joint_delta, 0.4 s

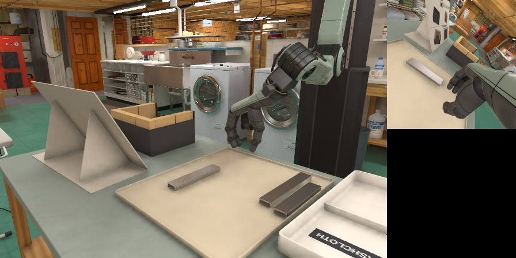R joints 7 16 84 -39 -105 94, 542 -188 104, 0 -2 -100, -33 -94 2, 35, tips 20 29 148, 31 83 150, 8 83 150, -13 48 79. Torso joints 839. Base. Camera 1277 37 370, -85 -45 -28, -46 89 -2

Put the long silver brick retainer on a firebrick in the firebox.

R378547373534491651501t500499500i500501499m500500500r500500500 B500500500
